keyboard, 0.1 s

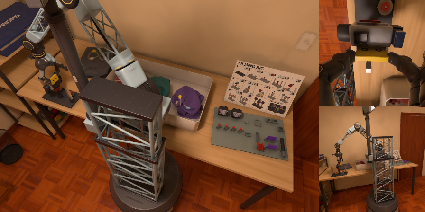R -692 955 975, -1 100 2, 39 -1 92, 53, tips 0 -40 175, 30 103 173, 0 36 178, -30 99 175. Base. Camera 1181, 0 79 61, 100 0 0

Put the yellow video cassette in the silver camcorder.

> a1 f2 w1 x15
